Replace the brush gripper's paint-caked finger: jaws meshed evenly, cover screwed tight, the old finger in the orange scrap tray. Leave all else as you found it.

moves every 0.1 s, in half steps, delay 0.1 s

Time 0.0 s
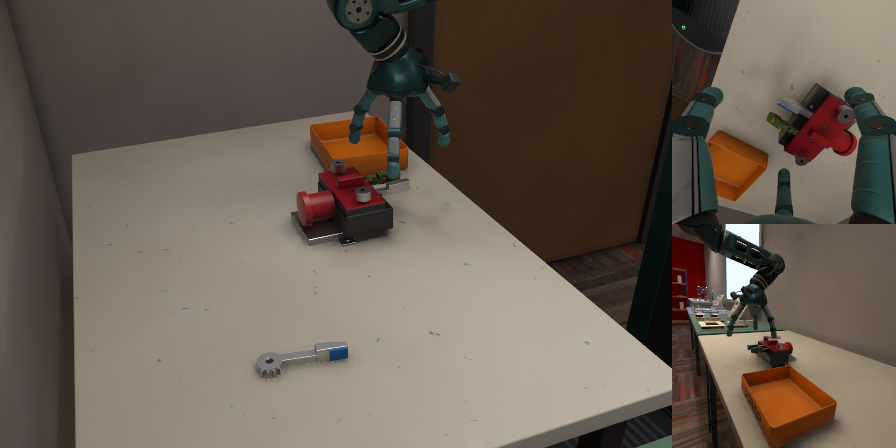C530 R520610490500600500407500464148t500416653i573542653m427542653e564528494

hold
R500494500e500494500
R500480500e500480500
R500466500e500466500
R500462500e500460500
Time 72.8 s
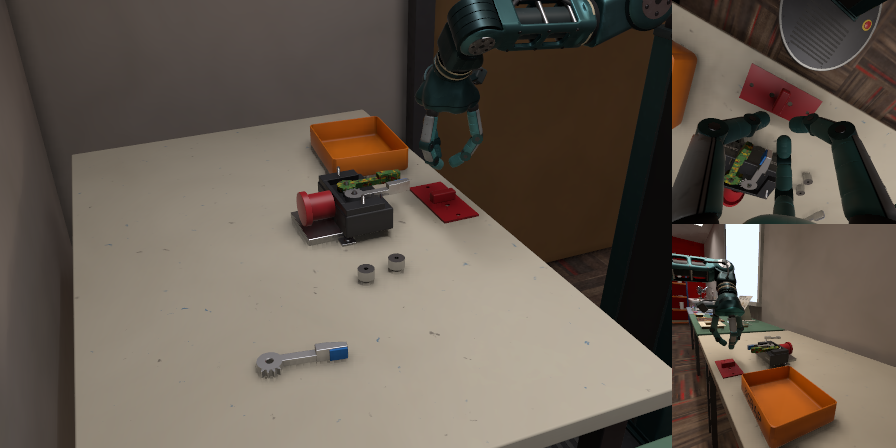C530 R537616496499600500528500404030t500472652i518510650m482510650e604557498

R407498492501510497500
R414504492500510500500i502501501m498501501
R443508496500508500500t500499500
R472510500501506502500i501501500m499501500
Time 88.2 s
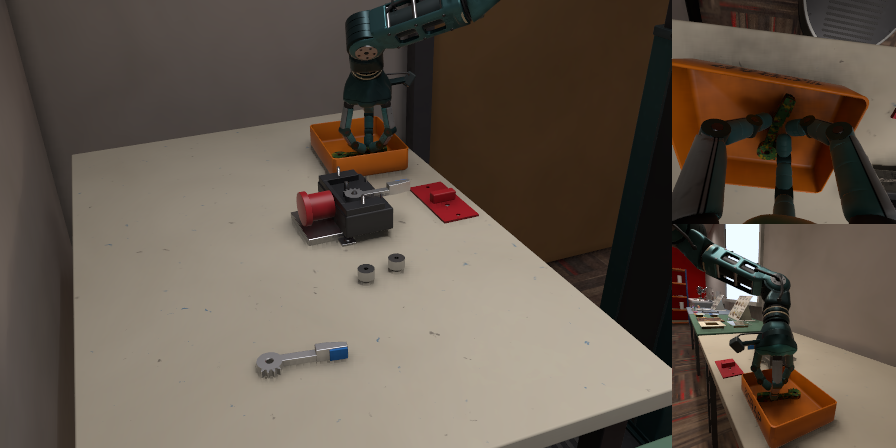C530 R511629546500600500494500400025t500472651i515509648m484509649e570547510

R493404481500468500500t500501501m494503502
R479414457499462498500t500503500i502501501
R466434432499460498500i501501501
R452458407499458498500
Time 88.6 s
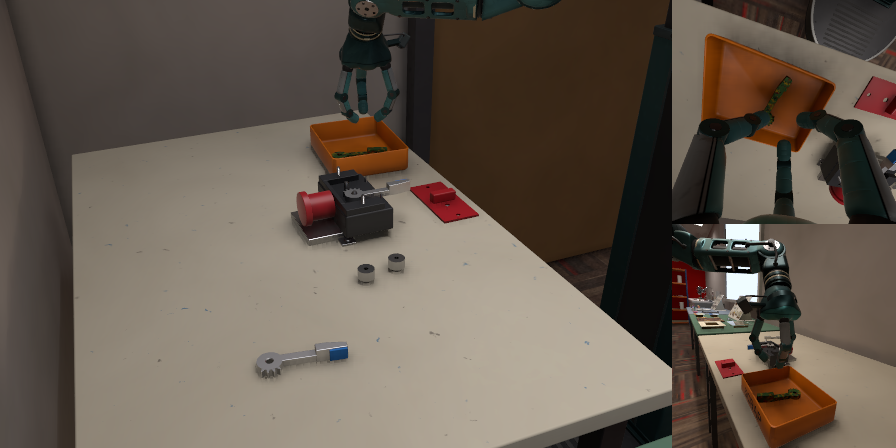C530 R508611540500600500517500401037t500472652i523513652m477513652e575550506

R442472392500456500500
R439476384498456501500
R441478383498458501500
R441478385498458501500
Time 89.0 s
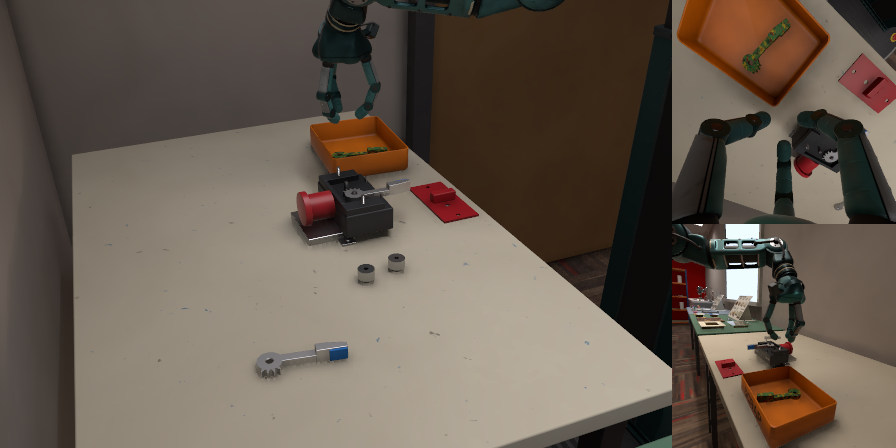C530 R496605517500600500547500412037t500473652i523514653m477513652e570548499

R442478387498458501500
R444478386498458501500
R448478387500458500500
R462480388500458500500
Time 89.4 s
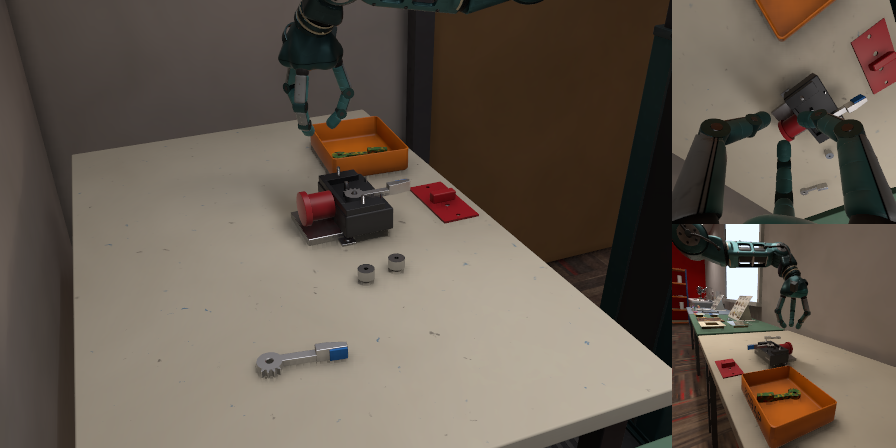C530 R485600493500600500572500430038t500473652i523514653m477513652e561542490

R478482391498458501500
R494482395498458501500
R508482398498458501500
R515484400498458501500
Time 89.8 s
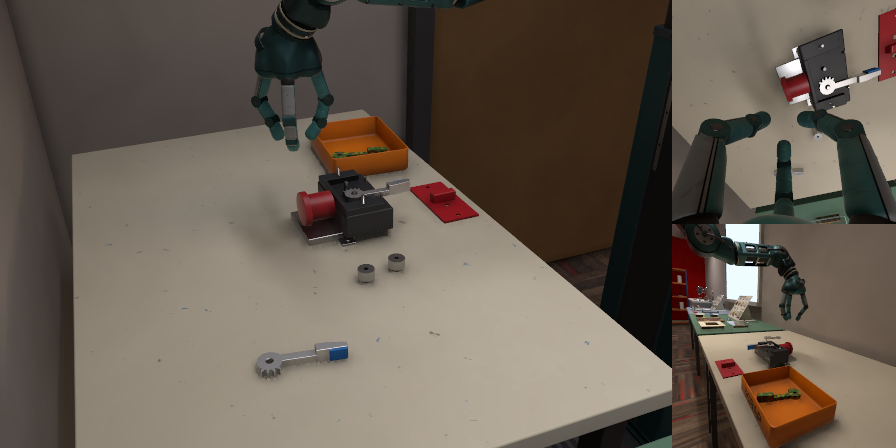C530 R481596470500600501590500456038t500473652i523514653m477513652e560540482

R515486400498458501500
R515486398498458501500
R515486398500458500500
R515486400500458500500
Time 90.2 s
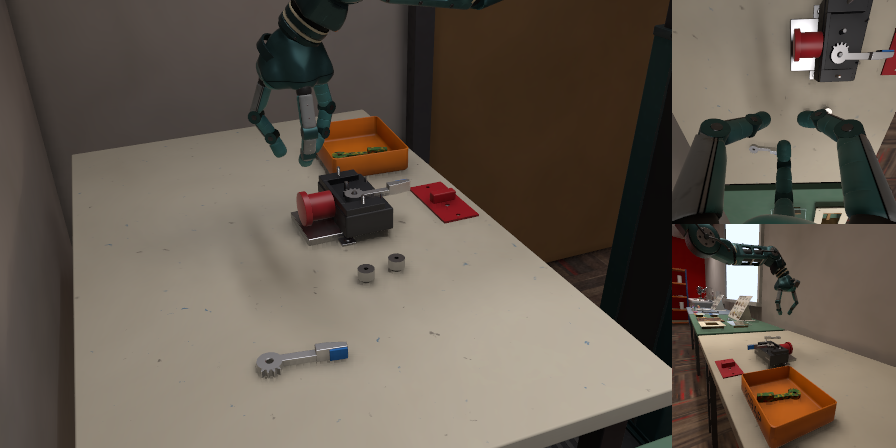C530 R485593448500600500599500486038t500473652i523514653m477513652e561538474

R515484400497458499500
R515484400497458499500
R515486400500458500500
R515486400500458500500
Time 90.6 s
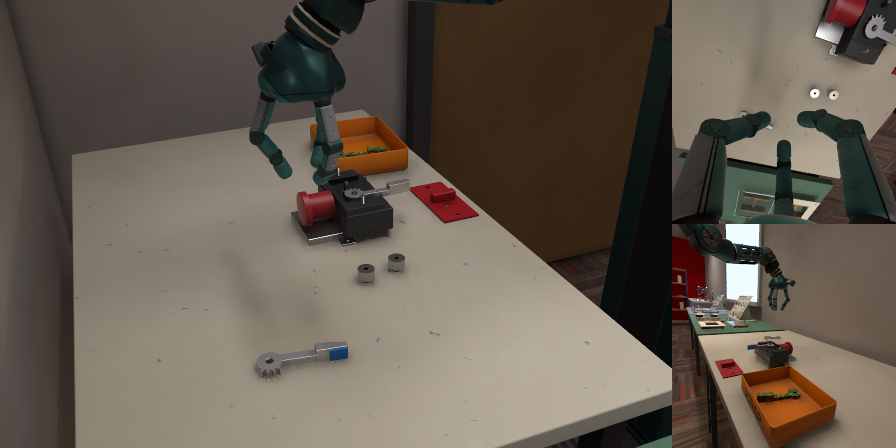C530 R488590427500600500599500517038t500473652i523514653m477513652e560533465

R514484401498458501500
R514484407498460501500
R514486418498466501500
R510490441497476499500
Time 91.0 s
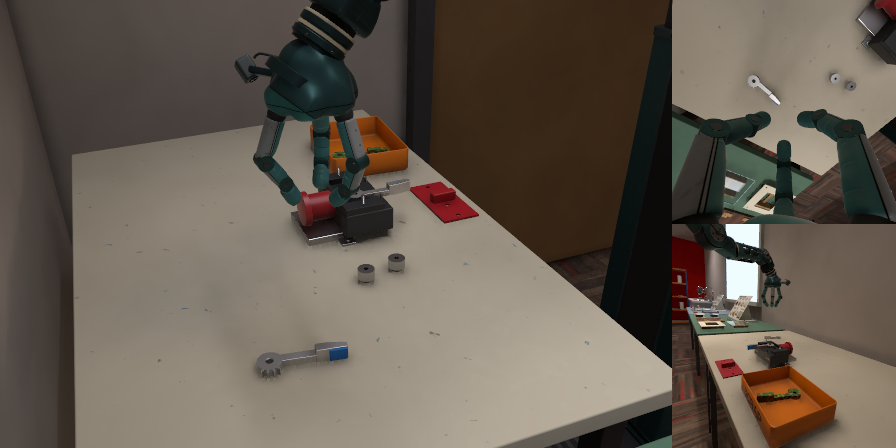C530 R491587406500600501589500545038t500473652i523514653m477513652e558525455

R505494464497484499500
R502498482500492500500
hold
hold
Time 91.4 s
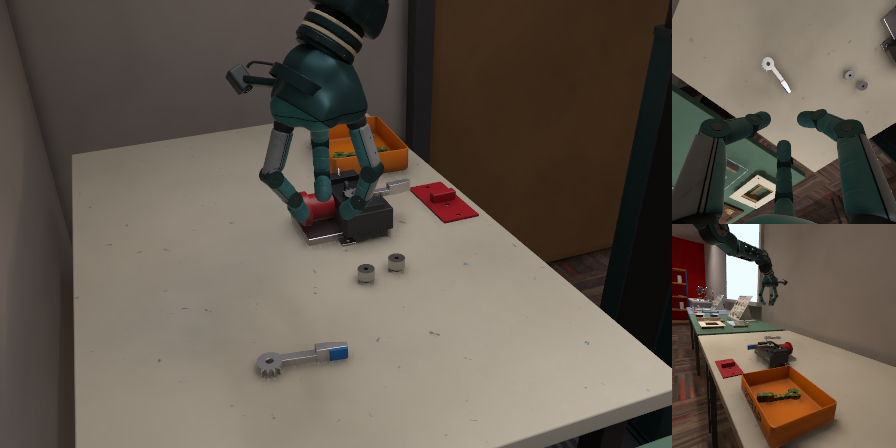C530 R493586399500600501584500554038t500473652i523514653m477513652e556521452

R501500502
hold
hold
R500506500e501508502
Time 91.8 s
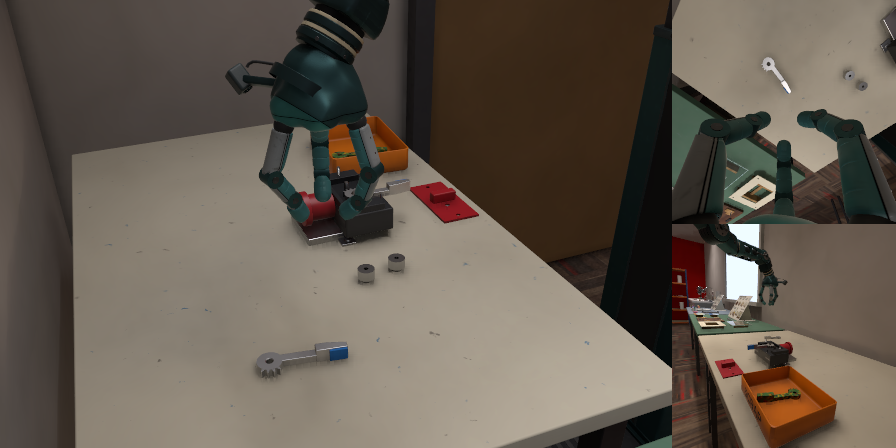C530 R493586399500600501584500554038t500473652i523514653m477513652e556521452

R500518500e501520502
R500530500e501532502
R500540500e501540502
R500550500e500542500
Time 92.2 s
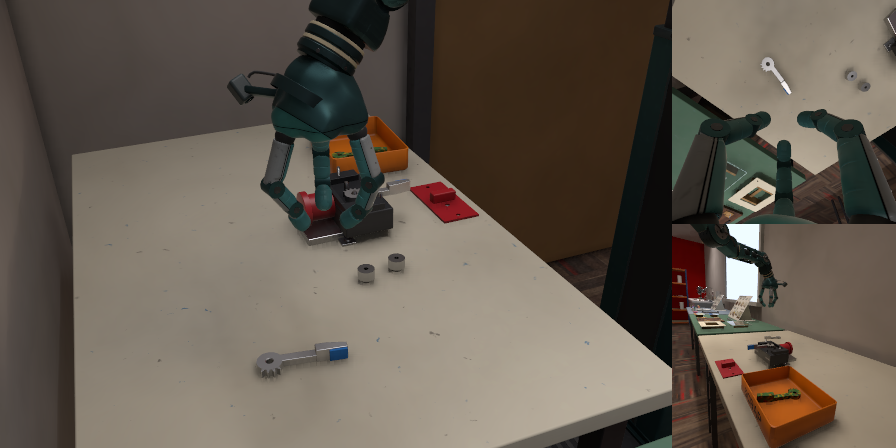C530 R493591399500600500584500554038t500473652i523514653m477513652e556527452

R500556500e498542501
R498552501e498542501
R498544501e500546500
R500544500e501546502
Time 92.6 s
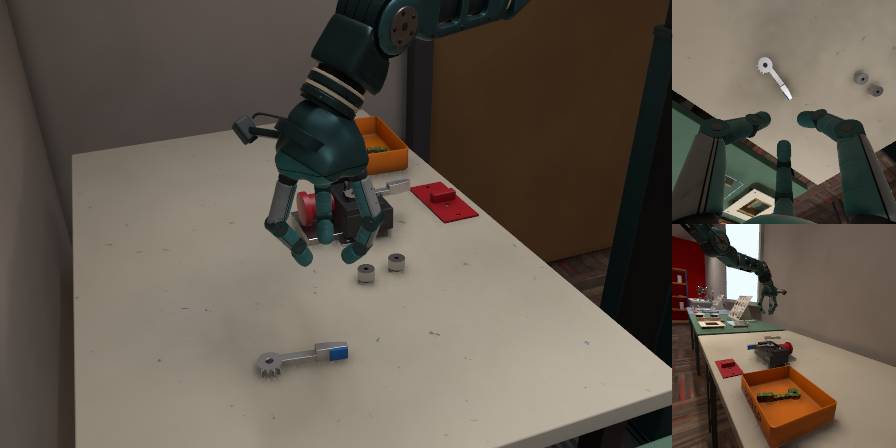C530 R493603399500600500584500554038t500473652i523514653m477513652e556536452

R500542500e501546502
R500546500e501546502
R500544500e501546502
R500546500e500544500
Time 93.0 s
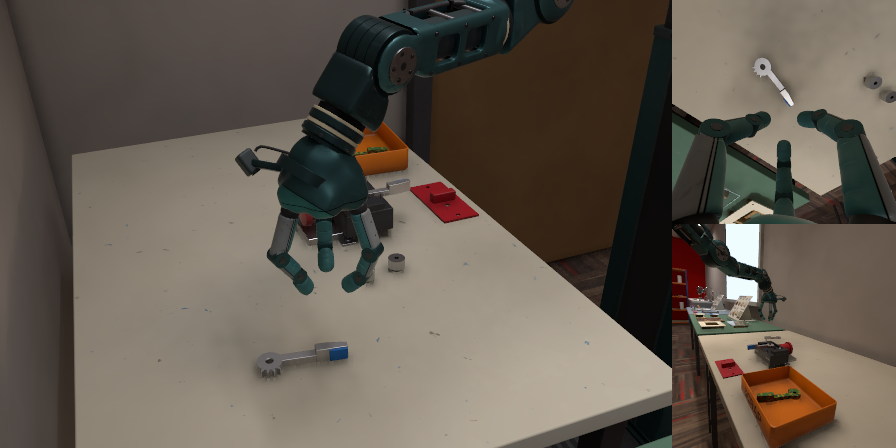C530 R493613399500600500584500554038t500473652i523514653m477513652e556546452

R500542500e501544502
R500542500e501544502
R500542500e501544502
R500544500e500544500
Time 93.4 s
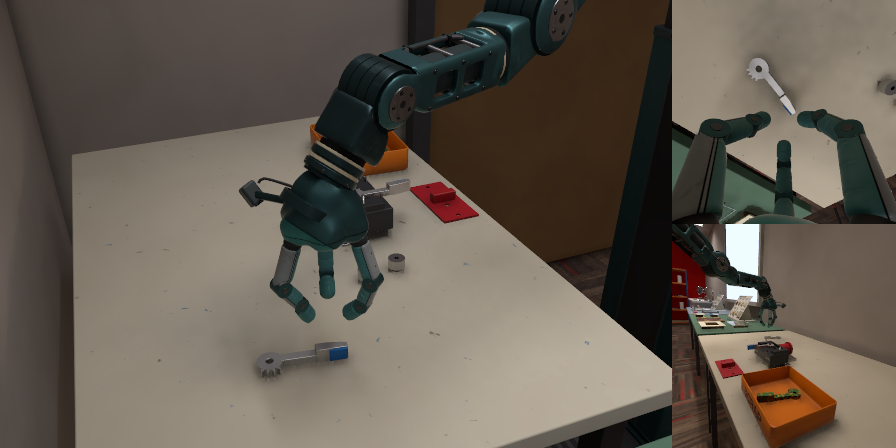C530 R493621399500600500584500554038t500473652i523514653m477513652e556555452

R500540500e501546502
R500532500e501548502
R500522500e501534502
hold
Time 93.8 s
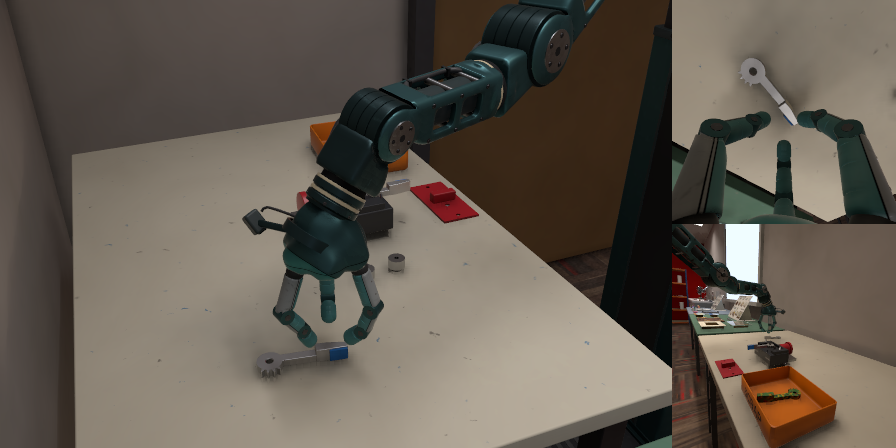C530 R493628399500600500584500554038t500473652i523514653m477513652e556564452

hold
hold
hold
hold
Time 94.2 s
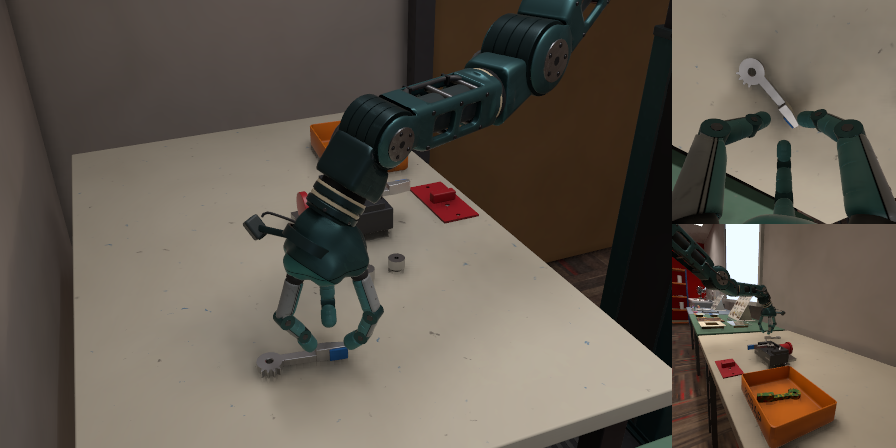C530 R493629399500600500584500554038t500473652i523514653m477513652e556564452

R499510503t500498500i502501500m498501500
R500520504500502500500
R500528504
R499532503498502501500
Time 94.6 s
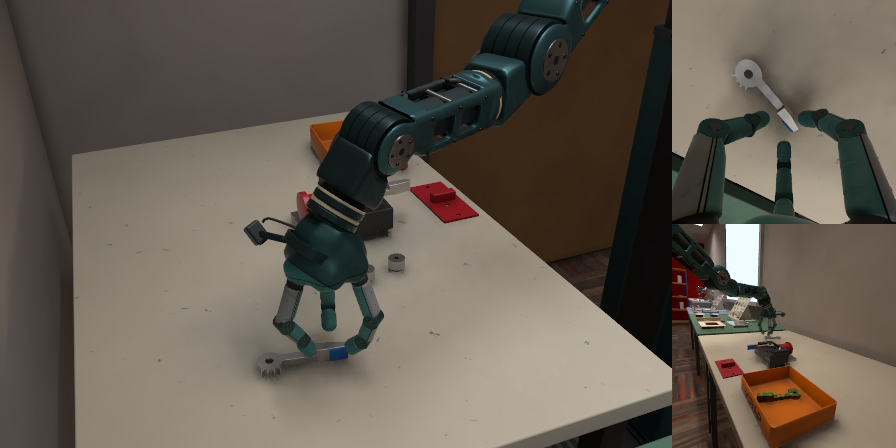C530 R493632400500600500585500553041t500471652i525514653m475514652e556564452

R499528503
R500520500
R500510500
hold
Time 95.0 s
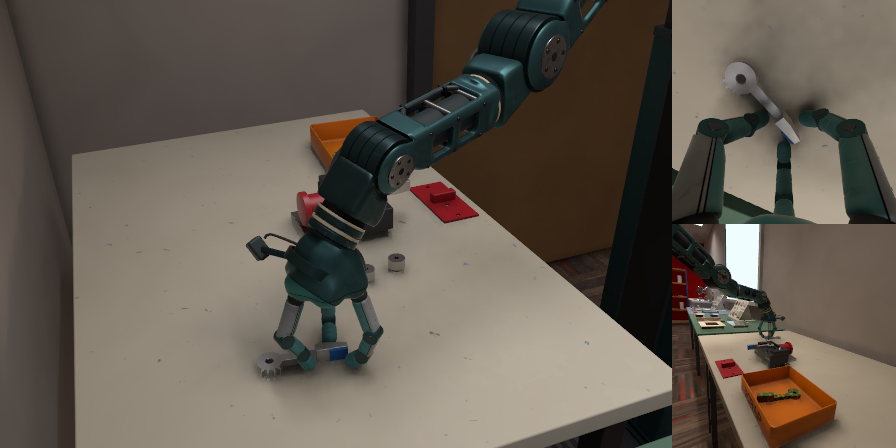C530 R492637400500600500585500553042t500471652i525515652m475514652e555563452

hold
Rt500505500i495497500m504498500
Rt500510500i490495500m509495500
Rt500511500i490494500m510494500
R499502498t500504499i494497498m506497498
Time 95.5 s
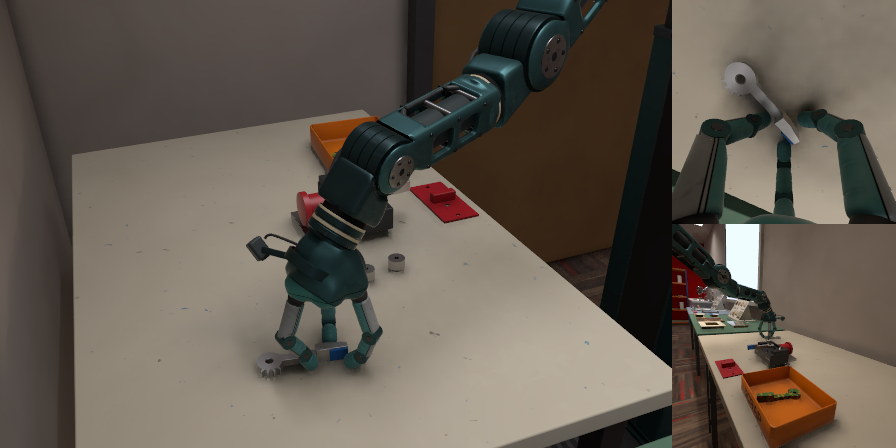C530 R492637400500600500585500553029t500478652i520511653m480512652e555563452

Rt500518491i477487486m523487486
Rt500532479i461478466m537478467
R500498500500500500500t500539469i454474449m543475452
Rt500529476i454473450m539477456
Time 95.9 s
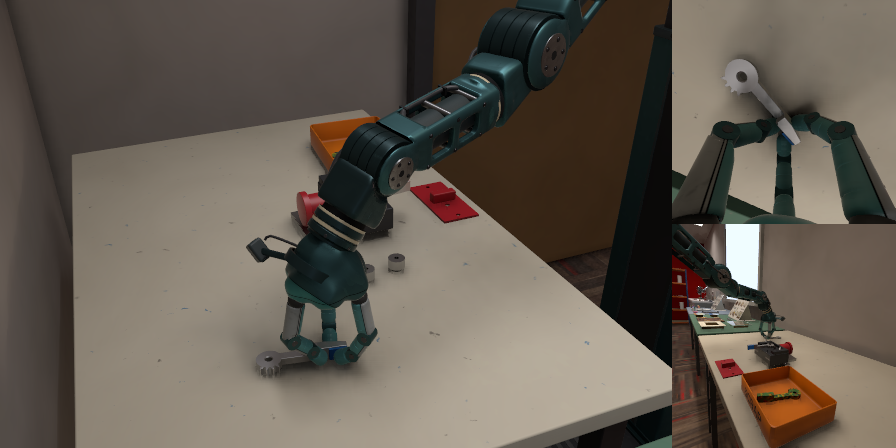C530 R492637400500600500585500553007t500494645i518510651m492504647e555562452

R500492500t500524481i452472447m535480461
R500486500t500523482i452472449m535480461
R500482500t500523481m535481462
R500484500m535481462
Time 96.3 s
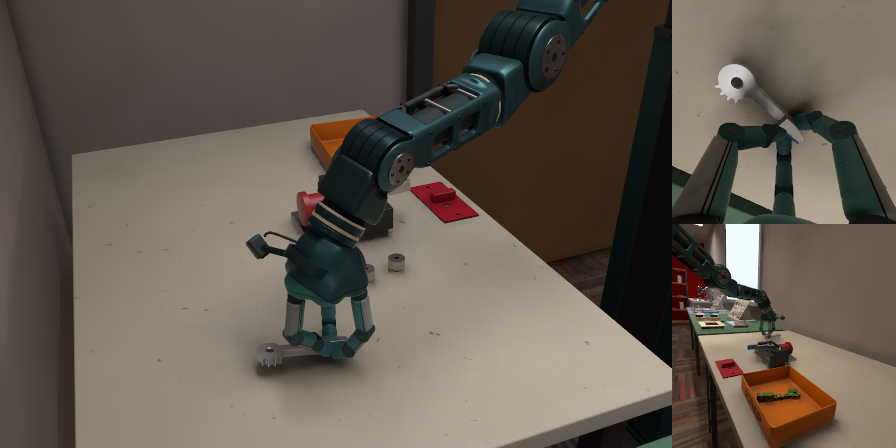C530 R493635400500600500585500553006t500496644i518510651m493504647e556564452

R500490500m535481462
Ri452472448m535481462
Rt500523480m535481462
Rm535481462
Rm535481463
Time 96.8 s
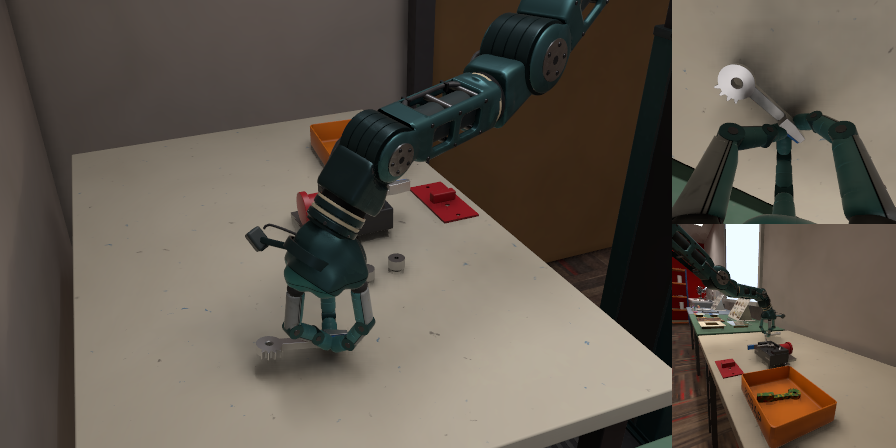C530 R492633400500600500585500553006t500496644i518510651m493504647e556564452

R501492502i453472448m535481463e500494500
R501482502i453471448m535482463e500482500
R500470500i453471448m535482463e500470500
R500460500i453471448m535482463e500462500
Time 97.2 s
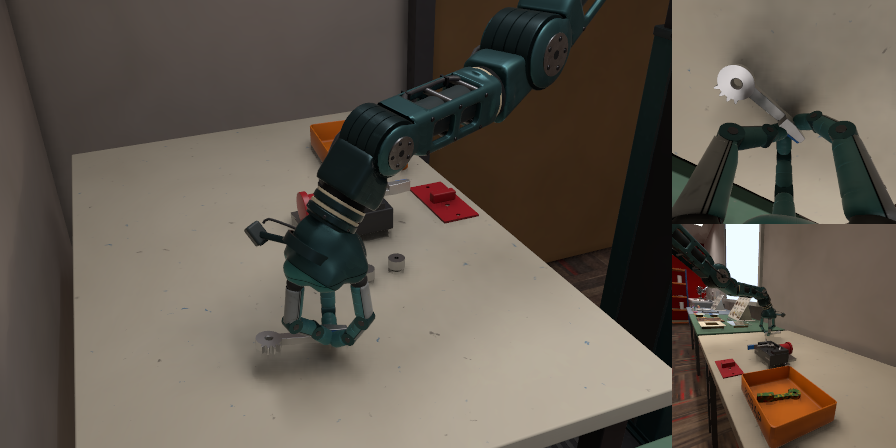C530 R493630400500600500585500553006t500496644i518510651m493504647e556561453

R500448500i453471447m535482463e500458500
R500444500i453471447m535482463e501458502
R500450500i453471447m535482463e500458500
R501458502i453471447m535482463e500458500
